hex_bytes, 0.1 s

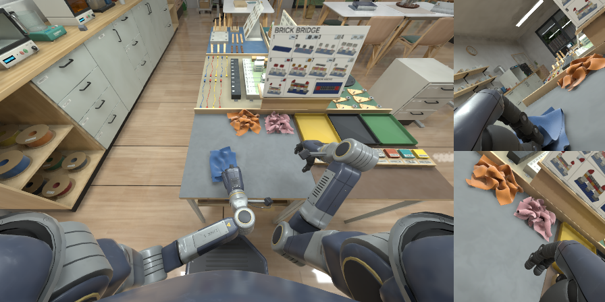R 302 521 325, -1 100 0, 0 0 100, 70, tips 15 4 124, 24 89 125, 6 89 125, -10 40 66, -21 39 60. L 25 605 317, -13 76 64, 15 65 -74, 0, tips 15 -40 125, 24 -47 125, 8 -50 126, -10 -43 56, -22 -42 51. Base. Head 0 54. Camera 645, 0 81 58, 100 0 0

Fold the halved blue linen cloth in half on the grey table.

8008008008008008004698008008008008008008008008008008008008008008007F78138128138087F9FFB800800800800800800800800800800800800800800800800800800800800
